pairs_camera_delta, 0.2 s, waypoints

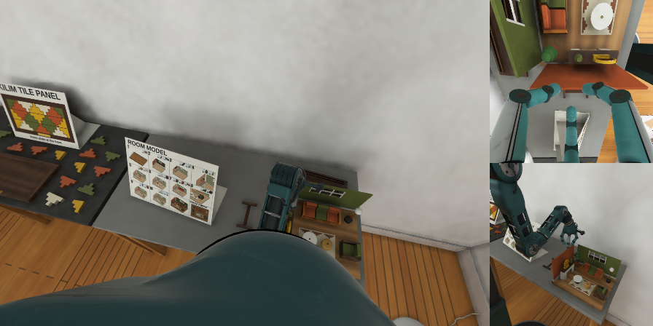R 142 121 759, -4 55 83, -68 59 -43, 42, tips 0 -29 153, 25 15 153, -26 15 153. Base. Camera 922, 0 -55 -83

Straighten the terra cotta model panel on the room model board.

position x=+1 y=+1 z=+1 rotation rx=+0.3 ry=+0.0 rz=+0.1 grip=+1 thumb thumb_x=+0 thumb_y=+0 thumb_z=+0 index index_x=+0 index_y=+0 index_z=+0 middle middle_x=+0 middle_y=+0 middle_z=+0 | base forward=+0 left=+0 turn_left=+0.0
